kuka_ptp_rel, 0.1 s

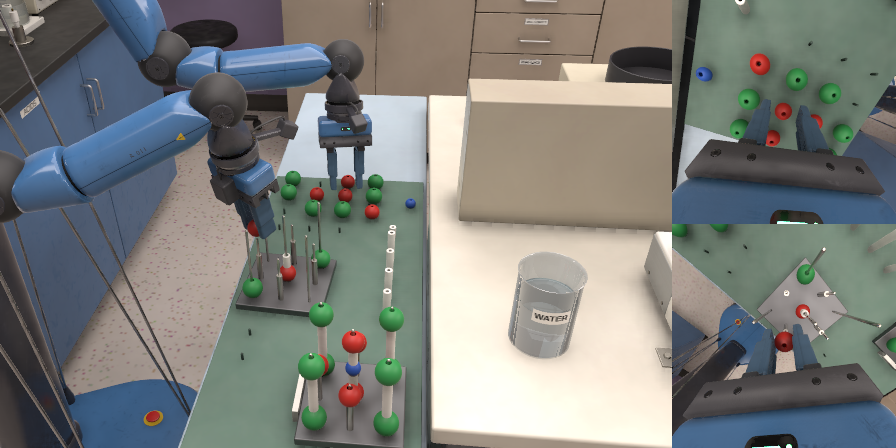R joints -21 7 106 7 -104 146, 471 -39 127, 11 18 -98, 83 -55 0, 26. L joints 6 19 78 12 -95 101, 563 217 59, 5 -20 -98, -96 -26 0, 37. Torso joints 843. Base. Camera 752 -860 714, -16 81 -57, 98 18 -2

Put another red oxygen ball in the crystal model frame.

R: PTP_REL {A1 -0.04, A2 -0.21, A3 -0.34, A4 -0.02, A5 0.54, A6 -0.03}
R: GRIP(16.7)
L: PTP_REL {A1 -0.01, A2 0.11, A3 -1.40, A4 -0.02, A5 1.25, A6 -0.26}
